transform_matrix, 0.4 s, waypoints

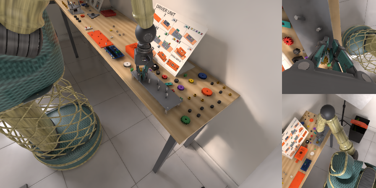R 485 -351 70, 0 0 -100, -89 46 0, 14. Base. Camera 128 -789 568, 42 50 -75, 81 -58 7
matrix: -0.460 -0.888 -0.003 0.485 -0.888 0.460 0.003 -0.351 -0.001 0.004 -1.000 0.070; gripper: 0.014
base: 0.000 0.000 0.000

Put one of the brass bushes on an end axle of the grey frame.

matrix: -0.456 -0.890 -0.004 0.485 -0.890 0.456 0.002 -0.352 0.000 0.004 -1.000 0.065; gripper: 0.000
base: 0.000 0.000 -0.001
